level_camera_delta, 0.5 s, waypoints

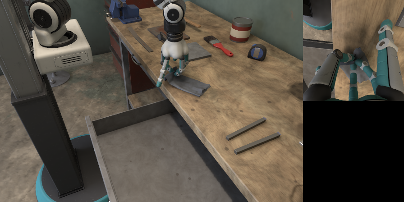R 81 518 811, 4 100 3, 92 -3 -38, 3, tips 0 -9 141, 98 -32 142, 6 8 142, -6 8 142, -98 -32 141. Camera 702, -2 63 77, 100 3 0

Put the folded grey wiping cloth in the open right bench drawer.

R502478498496500505497t500506497i501499499m496495497r503495497l499500499
